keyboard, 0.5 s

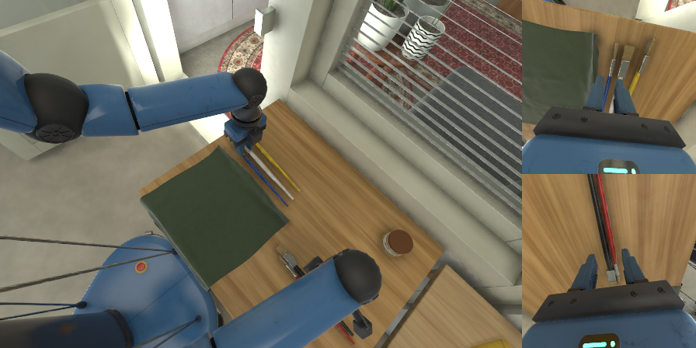R 177 629 35, -1 100 0, -76 0 -65, 45. L 12 619 378, 0 100 0, 76 0 65, 22. Base. Camera 679, 9 90 43, 100 -9 0

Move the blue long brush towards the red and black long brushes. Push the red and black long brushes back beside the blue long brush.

R> f26 s1 x5 L> d33 f9 s43 x4
